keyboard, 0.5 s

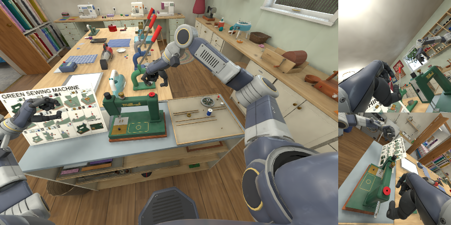R -63 330 440, -4 100 1, -99 -4 12, 25, tips 17 19 107, 16 75 107, 7 43 74, -10 40 66, -21 39 60. L -451 352 322, 68 41 61, -29 91 -29, 12, tips 17 -28 106, 17 -66 108, 6 -43 74, -10 -40 66, -21 -39 59. Base. Head -11 50. Camera 624, 0 77 64, 100 0 0

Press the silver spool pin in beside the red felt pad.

R> z38 thumb -1 -29 16 index -1 27 18
